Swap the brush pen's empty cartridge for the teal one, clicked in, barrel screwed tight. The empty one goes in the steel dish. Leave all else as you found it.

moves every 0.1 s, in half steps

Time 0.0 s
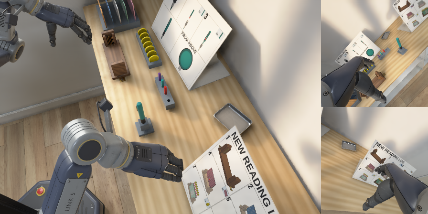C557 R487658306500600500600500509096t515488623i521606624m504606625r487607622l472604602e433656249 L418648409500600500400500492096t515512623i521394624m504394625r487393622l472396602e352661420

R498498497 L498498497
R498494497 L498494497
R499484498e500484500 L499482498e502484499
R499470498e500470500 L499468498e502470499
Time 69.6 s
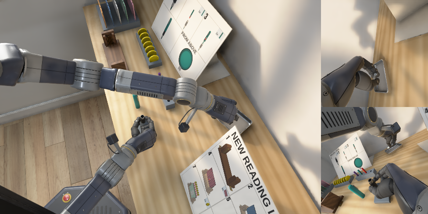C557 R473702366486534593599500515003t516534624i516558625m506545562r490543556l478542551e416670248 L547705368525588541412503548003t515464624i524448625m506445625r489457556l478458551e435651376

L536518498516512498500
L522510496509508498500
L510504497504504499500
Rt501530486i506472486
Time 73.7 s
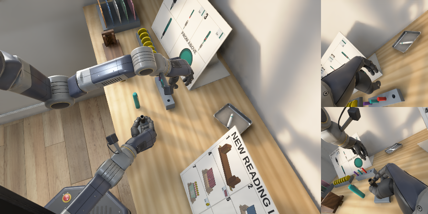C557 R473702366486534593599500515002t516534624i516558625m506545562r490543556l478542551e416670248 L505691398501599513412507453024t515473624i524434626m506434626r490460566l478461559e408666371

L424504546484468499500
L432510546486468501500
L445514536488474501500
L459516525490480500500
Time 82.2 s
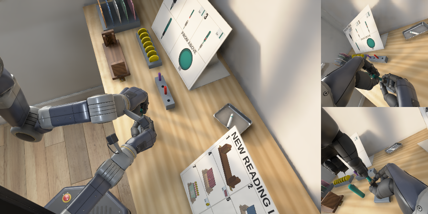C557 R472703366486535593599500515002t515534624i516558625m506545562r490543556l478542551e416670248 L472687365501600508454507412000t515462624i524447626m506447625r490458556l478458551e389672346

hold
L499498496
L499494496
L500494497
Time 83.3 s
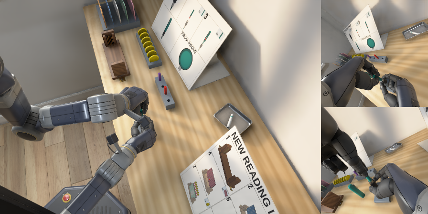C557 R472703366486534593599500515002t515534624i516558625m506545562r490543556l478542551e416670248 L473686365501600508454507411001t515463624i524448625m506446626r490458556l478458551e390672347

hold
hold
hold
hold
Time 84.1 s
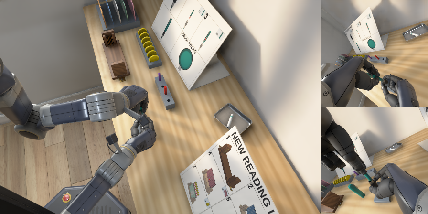C557 R472703366486534593599500515002t515535624i516558625m506545562r490543556l478542551e416670248 L473684364501600508454507412000t515463624i524448625m506446625r490458556l478458551e392672348

L500488497
L499490498
hold
L499496498
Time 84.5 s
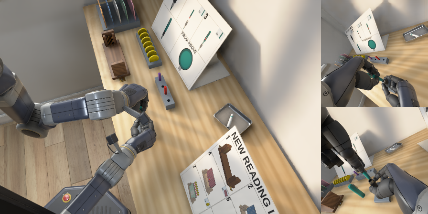C557 R472703366486534593599500515002t515535624i516558625m506545562r490543556l478542551e416670248 L473682364501600508454507412000t515463624i524448625m506446625r490458556l478458551e393672349

hold
L498498497
hold
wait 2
L496500498502500499500
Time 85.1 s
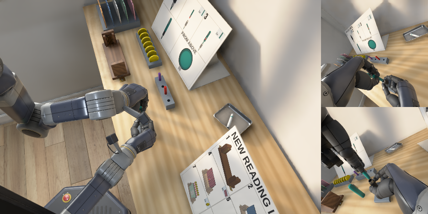C557 R472703366486534593599500515002t515535624i516558625m506545562r490543556l478542551e416670248 L473682364501600508454507412000t515463624i524448625m506446625r490458556l478458551e393672349

L495502496504500499500
L495502496
hold
hold
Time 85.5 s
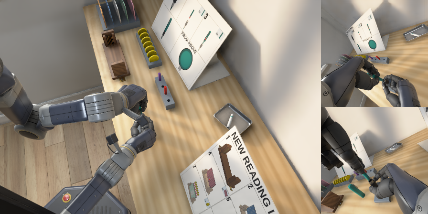C557 R472703366486534593599500515002t515535624i516558625m506545562r490543556l478542551e416670248 L472683364501600510454509412000t515463624i524448625m506446625r490458556l478458551e392672348

L499498496
hold
hold
hold
L498500497500500497500
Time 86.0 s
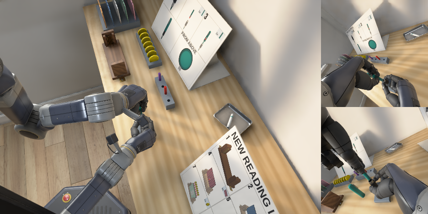C557 R472703366486534593599500515002t515535624i516558625m506545562r490543556l478542551e416670248 L472683364501600510454509412000t515463624i524448625m506446625r490458556l478458551e392672348

L499502496
L499502496t502491497m500506497
L499502496
L498504497
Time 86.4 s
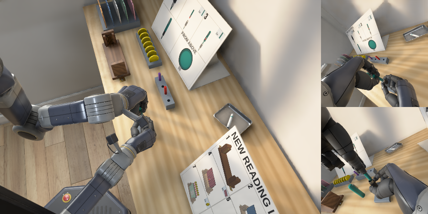C557 R472703366486534593599500515002t515535624i516558625m506545562r490543556l478542551e416670248 L472683364503600510454510412000t516462624i524448625m507447625r490458556l478458551e391672347

L498504497
L499506498
L497508500
L496510498
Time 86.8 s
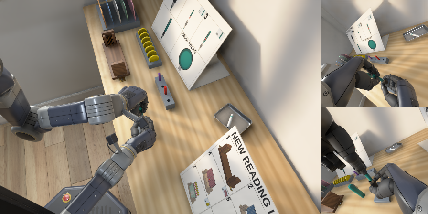C557 R472703366486534593599500515002t515535624i516558625m506545562r490543556l478542551e416670248 L472684364503599510454510412000t516462624i524448625m507447625r490458556l478458551e390672346

L496514498
Rt504531486i506471486 L499516498
L499516498t500490498m499504499
L498516497
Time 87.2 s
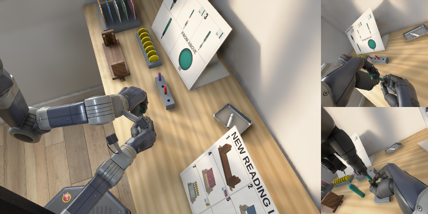C557 R472703366486534593599500515002t515535624i516559625m506545562r490543556l478542551e416670248 L472686364503599510454510412000t516463624i524448625m506448624r490458556l478458551e388672345

L498516497
Rt503529487i505472487 L498512497
hold
Rt503528488i505473487 L498504494
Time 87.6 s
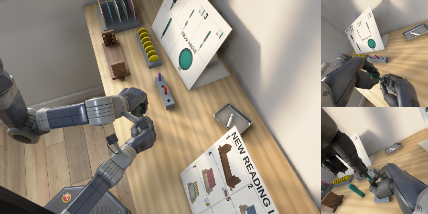C557 R472703366486535593599500515002t516535624i517559626m506545562r490543556l478542551e416670248 L472687365503599510454510412000t515462625i524447625m506448625r490458556l478458551e388672345

Rt502527488 L498498494
Rt502526489i504474488 L499498496
Ri504475488 L499496496
L498496497
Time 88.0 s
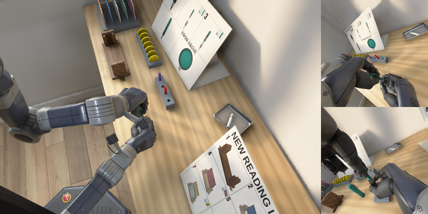C557 R472703366486535593599500515002t516535624i516559625m506545562r490543556l478542551e416670248 L472686364502600510454510412000t515462625i524447626m506448625r490458556l478458551e388672345

hold
Rt503528488i504474488
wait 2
L499496496
L499494496
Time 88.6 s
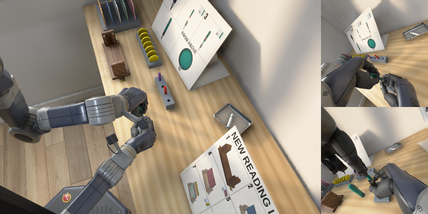C557 R472703366486535593599500515002t516535624i517558626m506545562r490543556l478542551e416670248 L472686364502600510454510412000t515462625i524447626m506448625r490458556l478458551e389672345

L499494498503500500500
L499496498506500501500
L499498498507500502500
L498498497507500502500
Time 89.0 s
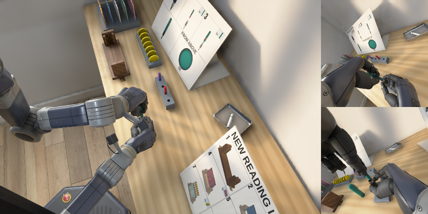C557 R472703366486535593599500515002t516535624i517559626m506545562r490543556l478542551e416670248 L472685364501599513454512412000t515462625i524447626m506448625r490458556l478458551e389672346

hold
L499500498
hold
hold
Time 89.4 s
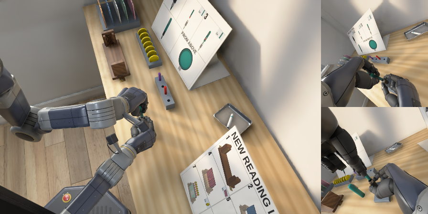C557 R472703366486535593599500515002t516535624i517558626m506545562r490543556l478542551e416670248 L472685365501599514454513412000t515462625i524447626m506448625r490458556l478458551e389672346

hold
L499500496503500500500
L499502496504500502500
hold
